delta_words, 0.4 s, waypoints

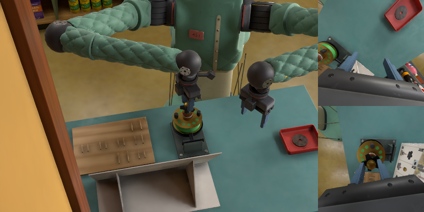R 57 1348 1191, 0 100 0, 41 0 -91, 36. L 282 1311 1089, 0 100 0, 68 0 -73, 75. Camera 1514, -3 75 66, 100 4 0

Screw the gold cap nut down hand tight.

R left 1 up 1 ccw 48 L right 0
